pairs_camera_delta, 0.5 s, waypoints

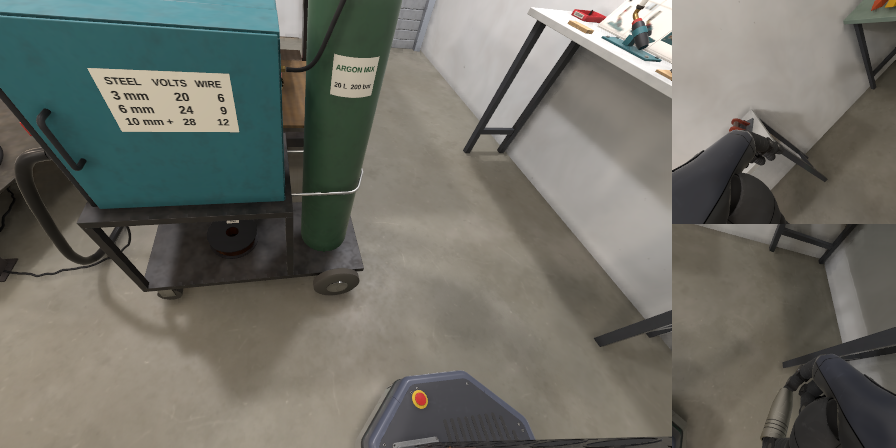R 676 720 155, -44 39 81, 74 66 9, 29, tips 15 17 124, 16 78 125, 6 45 63, -10 43 56, -22 42 50. L 869 -109 167, -12 62 78, -99 -11 -6, 96, tips 15 12 123, 21 -106 124, 4 -106 125, -13 -107 122, -28 -104 102. Base. Camera 1193, 12 -62 -78

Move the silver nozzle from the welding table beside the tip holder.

R: position x=-1 y=+1 z=-1 grip=-15 thumb thumb_x=+0 thumb_y=+9 thumb_z=-1 index index_x=+1 index_y=-10 index_z=-1 ring ring_x=+0 ring_y=+0 ring_z=+0 | L: position x=-2 y=+1 z=-2 | base forward=+13 left=+9 turn_left=+0.0
